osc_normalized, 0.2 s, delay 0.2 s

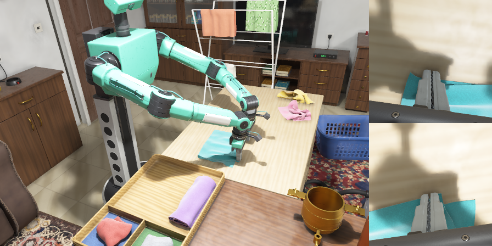R 720 -96 795, 0 1 -100, 7 -100 -1, 2. L 709 81 795, 0 -1 -100, 1 -100 1, 1. Base. Camera 1060 -1191 1668, -43 75 -51, 88 46 -7

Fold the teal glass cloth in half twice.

[-0.021, 0.006, 0.126, -0.005, 0.036, 0.013, 0.99, -0.026, -0.003, 0.125, 0.008, 0.049, 0.001, 1.00, 0.000, 0.000, 0.000]
